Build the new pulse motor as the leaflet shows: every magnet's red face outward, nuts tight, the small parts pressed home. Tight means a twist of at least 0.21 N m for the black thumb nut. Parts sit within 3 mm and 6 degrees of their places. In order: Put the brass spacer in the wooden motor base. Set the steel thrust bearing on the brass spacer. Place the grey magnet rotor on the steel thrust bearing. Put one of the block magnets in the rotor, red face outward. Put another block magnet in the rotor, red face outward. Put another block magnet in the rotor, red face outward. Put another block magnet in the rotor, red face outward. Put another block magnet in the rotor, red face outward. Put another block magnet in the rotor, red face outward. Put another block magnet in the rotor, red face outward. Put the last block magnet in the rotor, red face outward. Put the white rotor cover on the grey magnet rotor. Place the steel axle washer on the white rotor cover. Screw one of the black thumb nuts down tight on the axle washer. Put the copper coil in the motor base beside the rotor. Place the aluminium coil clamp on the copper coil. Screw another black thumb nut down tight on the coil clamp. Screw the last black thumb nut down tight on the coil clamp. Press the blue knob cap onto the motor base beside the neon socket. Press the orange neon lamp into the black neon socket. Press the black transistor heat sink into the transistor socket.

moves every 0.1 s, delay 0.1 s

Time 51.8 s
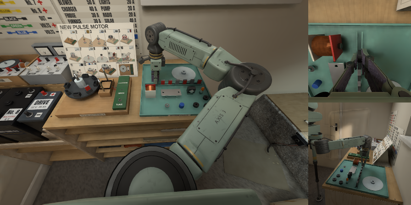C552 R503603371500600500497500600009e564551305 E497552

R500493500
R499484500
R491472500500498500500
R480464499500496500500
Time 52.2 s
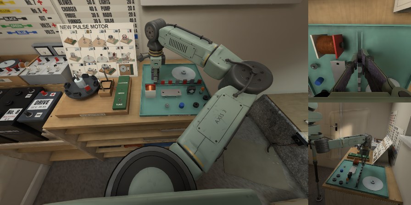C552 R502598371500600500497500600009e563550305 E497552

R466466498500493499500e476480514
R453471499500489499500e469481519
R445473498500488500500e463484522
R444474497500488500500e462488521
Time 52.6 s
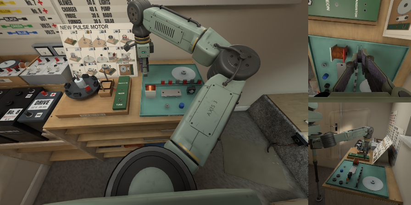C552 R486584371501600500484500599009e553542311 E497552

R443473496500488500500e459487519
R444475495500488500500e457487517
R444476496500488501500e455489515
R445477497500488501500e453490513
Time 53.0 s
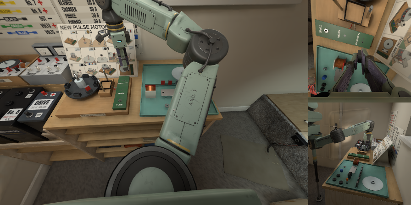C552 R461572369501600500466500594009e535536319 E497552

R443480496501488500500e449492511
R440486495501488500500e446495509
R439496497500488500500e446500507
R441506498500487501500e449505506
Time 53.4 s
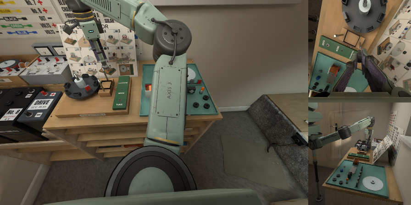C552 R435565367500600499449501586009e512533325 E497552

R444516499501488501500e453510505
R445522499501488501500e453513503
R448525499501489500500e455515500
R452524498501490500500e457515497
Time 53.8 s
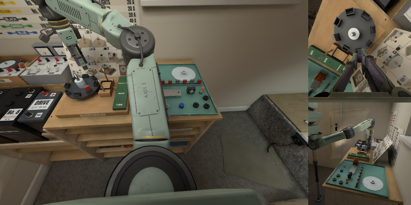C552 R410572366500600499434501575009e489537326 E497552

R464520499501492501500e468512497
R475515501501494501500
R484510501501496501500
R489506500500497500500
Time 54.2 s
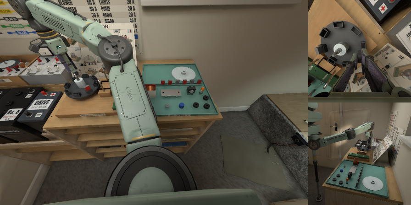C552 R396580366500600500426500567009e473542325 E497552

R493503500500498500500
R495502500
R498501500
hold
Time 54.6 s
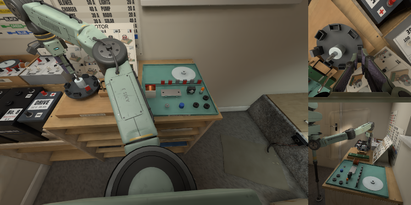C552 R393581366500600500425500566009e469543324 E497552

hold
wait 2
R498503498500498500500
R496507496500496500500
R496510497500498500500
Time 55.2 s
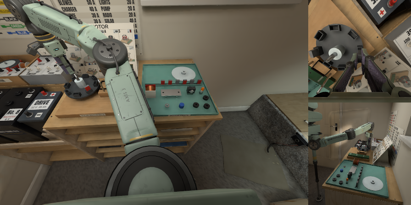C552 R392582365500600500423500564009e469544324 E497552

R498511499500501500500
R501510501500503500500
R502508502500504500500
hold
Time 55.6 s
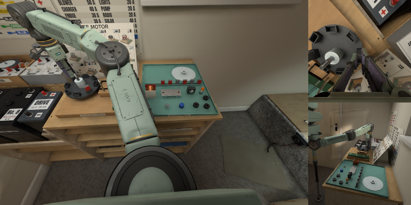C552 R392586365500600500424500565009e470546325 E497552

hold
hold
R500500500500500500514
R500500500500500500512
hold
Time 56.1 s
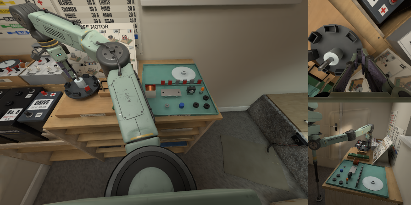C552 R392587365500600500425500567010e470546326 E497552

hold
hold
hold
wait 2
R500493500
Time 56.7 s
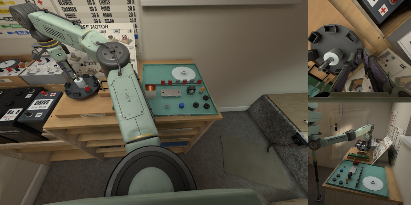C552 R392587365500600500425500567021e470546326 E497552

R502484500
R509473500500502500500e504484495
R520467501500504500500
R539472502500507500500
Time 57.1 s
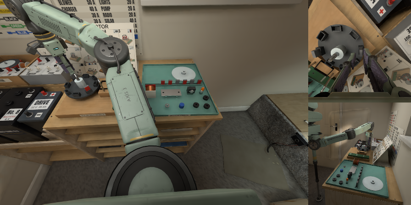C552 R395578365500600500427500568021e471543324 E497552

R554482503500510500500
R563488504500512500500e564489507
R563490503499512500500e562489501
R565494502499512500500e562493497
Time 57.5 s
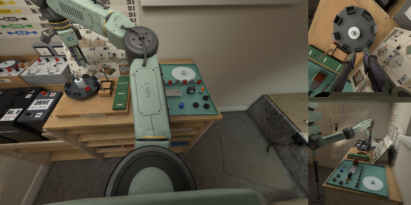C552 R418571366500600501438499578021e491537327 E497552

R565499502499512500500e559497494
R564504505499512499500e556500491
R563508506499512499500e553503489
R562515503499512500500e553507487
